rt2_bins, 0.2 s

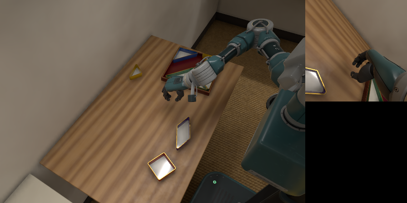R 456 -104 89, 5 -7 -100, 96 28 3, 20, tips 15 29 124, 24 65 126, 6 64 125, -10 40 66, -21 39 60. Camera 167 436 908, 35 -47 -81, -83 -56 -3

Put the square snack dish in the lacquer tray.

0 119 157 127 127 133 150 201 128 128 128 128 128 128 128 128 128 128 128 128 128 128 128
